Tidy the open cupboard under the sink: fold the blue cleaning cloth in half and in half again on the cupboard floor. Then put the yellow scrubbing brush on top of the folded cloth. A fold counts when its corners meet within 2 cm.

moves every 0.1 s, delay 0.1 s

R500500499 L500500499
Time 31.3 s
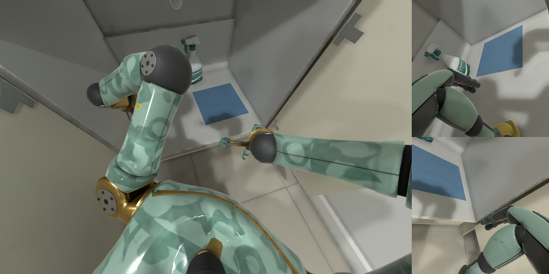C562 R533598300500600500547500588080t513490603i518589604m503590605e553521246 L452600330500600500454500411081t513510603i518411604m503411605e483531296

Lt506497501i500497499m500499500
Lt531478501i501492497m500492499
Lt548452489i503480488m500478494
Lt542431472i504474481m500472489
Lt509426460i504477481m500475486
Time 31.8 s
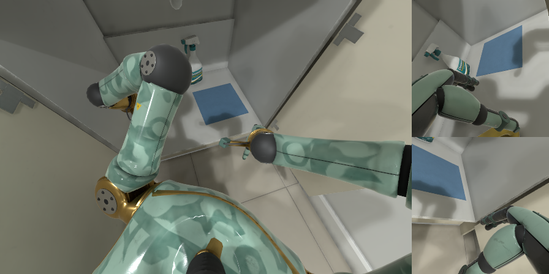C562 R533598300500600500547500588080t513490603i518589604m503590605e553521246 L452600330500600500454500411077t543491604i519403601m503401604e483531296

Lt488447469i502486487m500482487
Lt483472483i501495495m500492493
Lt493491494i499500500m500499499
Lt495504504i494520515m500524515
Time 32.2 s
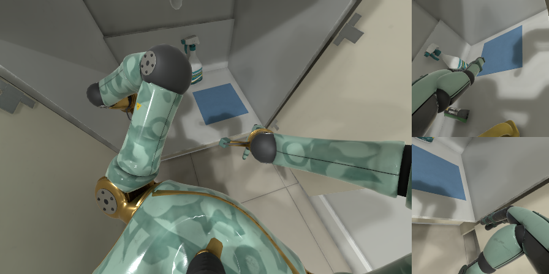C562 R533598300500600500547500588080t513490603i518589604m503590605e553521246 L452600330500600500454500411028t554418565i522383586m503373588e483531296

Lt492518510i492549522m500564510
Lt483530509i494566516m501579483
Lt474537500i498552505m502560459
Lt477529495m502526465
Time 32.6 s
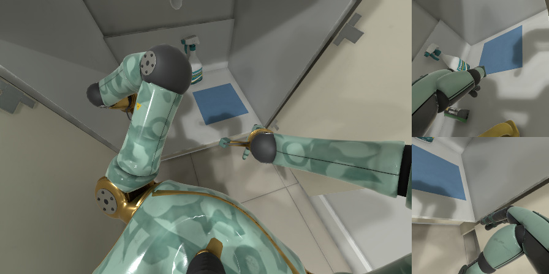C562 R533598300500600500547500588080t513490603i518589604m503590605e553521246 L452600330500600500454500411000t542431574i514427608m503437600e483531296

Lt485518495
Lt493508498i500503499m500502494
Lt497502497i500503499m500500496
Rm500499500 Lt497503498i500505499
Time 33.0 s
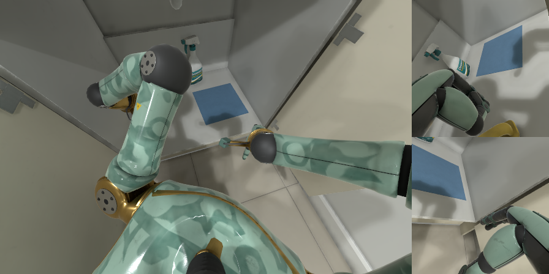C562 R533598300500600500547500588080t513490603i518589604m503590605e553521246 L452600330500600500454500411000t520460570i514455606m505463565e483531296

Ri498500500m500484499 Lm500500499
Ri496500500m500463488
Ri496500500m501453468
Ri497500500m502465463
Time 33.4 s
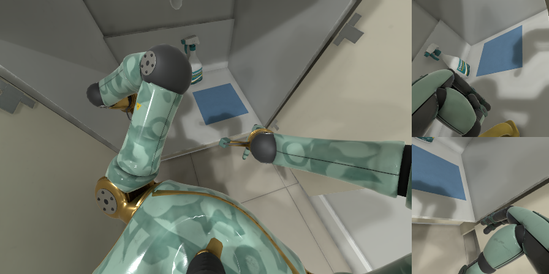C562 R533598300500600500547500588073t513490603i515589604m503561599e553521246 L452600330500600500454500411000t517463568i515461604m505463563e483531296

Rm501485473
hold
Rm500499495
Rm500500496
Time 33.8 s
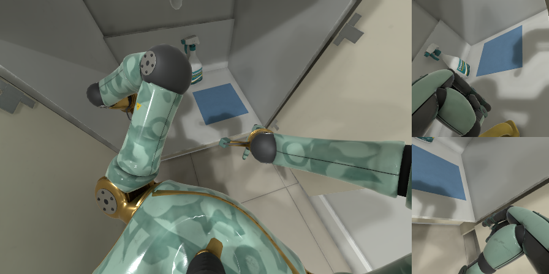C562 R533598300500600500547500588060t513490603i513589604m505537566e553521246 L452600330500600500454500411000t517463568i515461604m505463563e483531296

R500503500 L500502500
R500510500e500510502 L500509500e500510501
R500518499e501518501 L500517499e501519500
R501522499e500522501 L500522499e501523500
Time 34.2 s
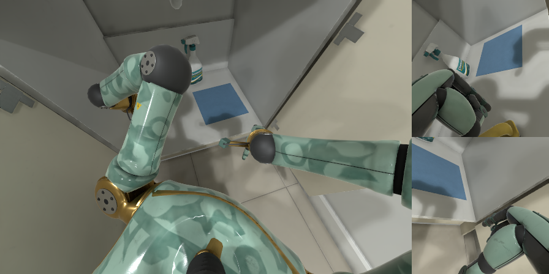C562 R533600300500600500547500589061t513489603i513589604m505537562e553522247 L452601330500600500454500411000t517463568i515461604m505463563e483533297

R501522499e500522501 L500522499e500522501
R500518499e501521500 L500518499e501520499
R500510499e501514499 L500510500e501514498
R500503500
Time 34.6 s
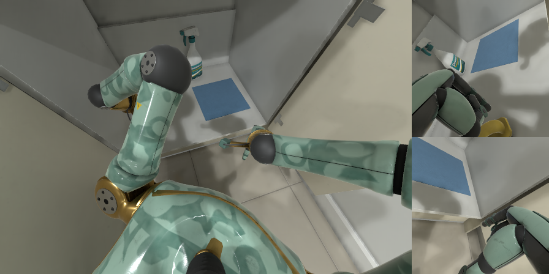C562 R538603298500600500547500588061t513489603i513589604m505537562e558526245 L456605328500600500454500411000t517463568i515461604m505463563e488536295

hold
L501500499
hold
hold
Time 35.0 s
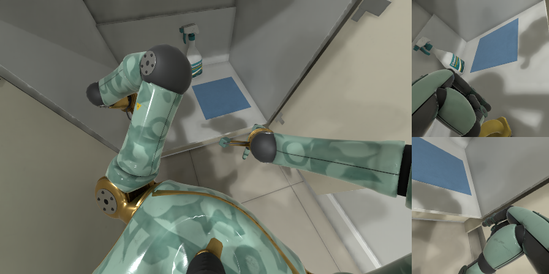C562 R536601299500600500547500588061t513489603i513589604m505537562e556524245 L455603329500600500454500411000t517463568i515461604m505463563e486534295

L508503509503504503500
L518507519506507506500
L525512527507508508500e519512497
L530515533508508508500e512508497
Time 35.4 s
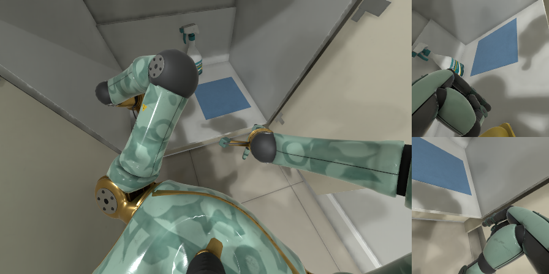C562 R536601299500600500547500588061t513489603i513589604m505537562e556524245 L459604333495600504449501414000t517463568i515461604m505463563e490536295

L532517535508509507500e505504499
L533518535508509507500e500504503
L532518535507508507500e498506507
L532518535507508507500e497509511
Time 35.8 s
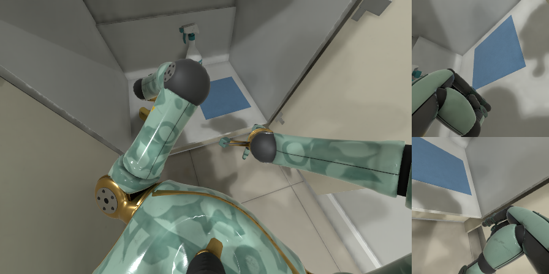C562 R536601298500600500547500588061t513489603i513589604m505537562e556524245 L472612349485598516438503422000t517463568i515461604m505463563e493539294

L532519535508509507500e495512514
L532519534508509507500e498518516
L531519535508508507500e504527515
L531520535508508507500
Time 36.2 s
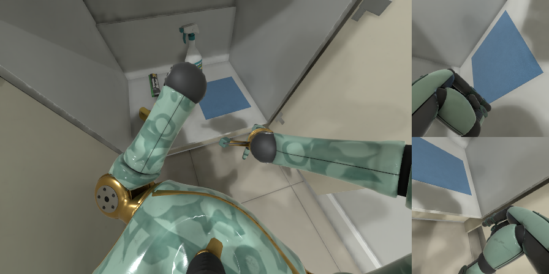C562 R536601298500600500547500588061t513489603i513589604m505537562e556524245 L485620364477593528428503431000t517463568i515461604m505463563e492544299

L531522534508509507500
L530521533508509507500
L525518529508508507500
L518514522508508507500
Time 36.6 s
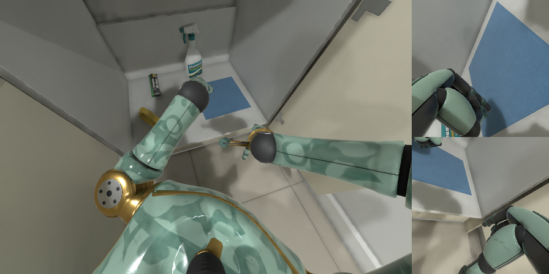C562 R536601298500600500547500588061t513489603i513589604m505537562e556524245 L499629379472587540419501441000t517463568i515461604m505463563e493559306

L510507512
L503502504503502501500
hold
hold
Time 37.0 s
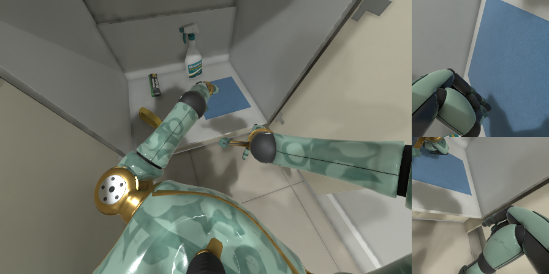C562 R536601298500600500547500588061t513489603i513589604m505537562e556524245 L504633386469582549415500447000t517463568i515461604m505463563e491568308

R502505509501501502500t500504501i500497501 L499500499500500500500
R504511520502502504500t500512501i500489501 L499501499
R505515530503503504500t500512501 L500502499
R506518536503503504500t500512500i500487500 L500502499
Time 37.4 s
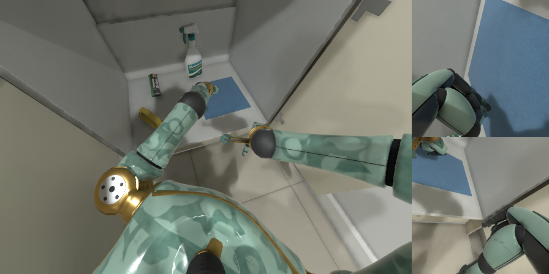C562 R537604303497600501548500588053t513494604i513584605m505537562e556526248 L504634386470582549415500447000t517463568i515461604m505463563e491568308

R506520538503503504500t500508500i500493500 L500502499
R507520539504503504500t500508500i500491500 L499502498
R507519539504502504500t500504500i500497500 L499502498
R506519539503503504500t500507500i500493500 L500502499
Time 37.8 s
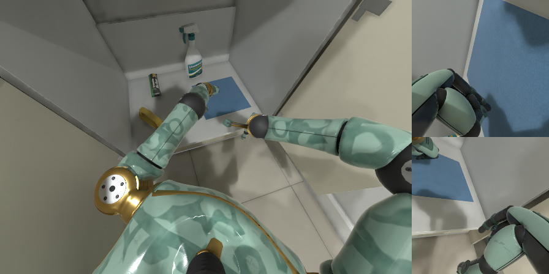C562 R539612319491600505552500585034t513507605i513571605m505537562e557536259 L504635386470582549415500447000t517463568i515461604m505463563e491569308

R506519539503503504500t501517498i501483498m501500497 L500502499
R506519538504503504500t500502500i500497500m501500500 L500502498
R506516533504503504500t500495500i500506500m500500501 L500502498
R504512525504502504500i499510501
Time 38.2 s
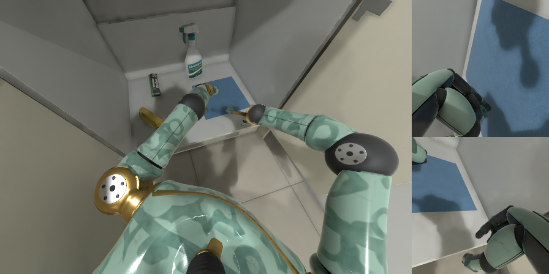C562 R542622338485598510556500583020t513517604i513561605m506537561e556555269 L504636386470582549415500447000t517463568i515461604m505463563e491570308

R502506513 L499500498
R501501504
hold
hold
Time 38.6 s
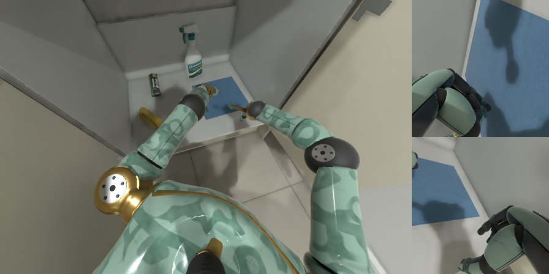C562 R543624343482598512557500582030t513510604i513569606m505537562e555559270 L504636386470582549415500447000t517463568i515461604m505463563e491570308

R500500499
hold
L499499497
R500499498
hold
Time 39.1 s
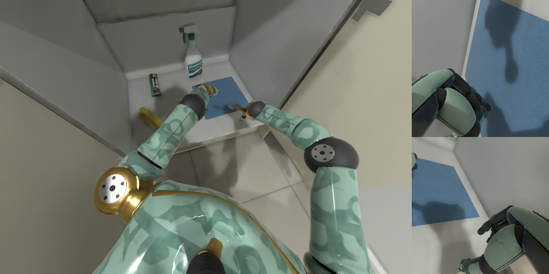C562 R543624344482598512557500582030t513510604i513569606m505537562e555559270 L504636386470582549415500447000t517463568i515461604m505463563e491570308

hold
hold
L500505499
L500511499
L499511499
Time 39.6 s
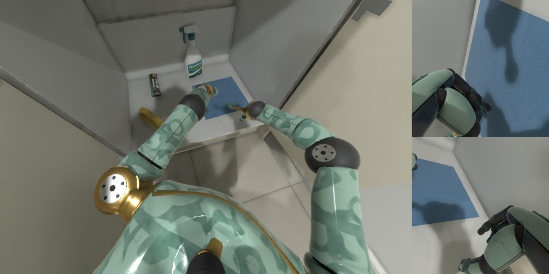C562 R543624343482598513557500582030t513510604i513569606m505537562e555559270 L504637386470582549415500447000t517463568i515461604m505463563e491571308

L499508499
L500506498
L500504498
L499502498
